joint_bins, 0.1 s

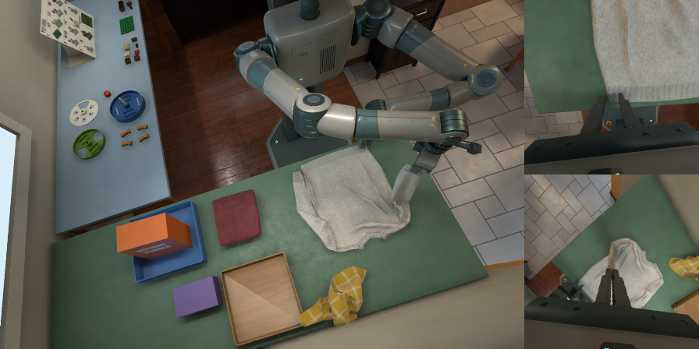R joints 109 -9 -99 59 113 -90 24, 635 159 305, 0 0 -100, 68 -74 0, 5. L joints 79 37 -106 138 67 -82 109, 376 144 29, 0 0 -100, 8 -100 0, 32. Torso joints 687. Base. Camera 898 -292 1244, -40 -4 -91, 27 95 -16

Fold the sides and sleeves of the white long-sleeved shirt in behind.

128 128 128 128 128 128 128 12 128 128 128 128 128 128 128 63 128 128 128 128
